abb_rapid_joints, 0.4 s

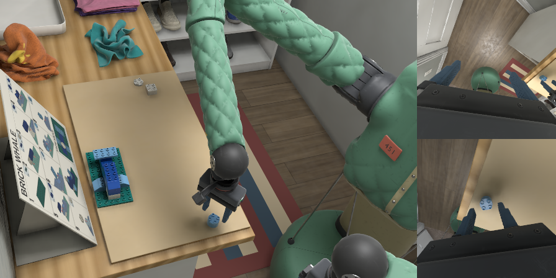R joints -49 134 44 125 106 -64 47, 628 -220 62, 0 0 -100, 29 -96 0, 50. L joints 102 43 -81 107 -77 103 -113, 719 151 241, 0 0 -100, 0 -100 0, 110. Torso joints 456. Camera 1238 229 1134, -52 -45 -73, -75 64 14
T_ROB_R: MoveAbsJ [-49.1,134.4,44.4,124.6,106.1,-64.1,47.2], vmax, fine, tool0;
T_ROB_R: g_MoveTo 50.4;
T_ROB_L: MoveAbsJ [101.5,42.7,-81.4,107.2,-77.2,102.9,-113.4], vmax, fine, tool0;
T_ROB_L: g_MoveTo 110.0;
Set_torso [455.5];

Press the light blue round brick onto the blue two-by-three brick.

T_ROB_R: MoveAbsJ [-51.3,135.1,43.0,124.5,103.5,-61.2,48.7], vmax, fine, tool0;
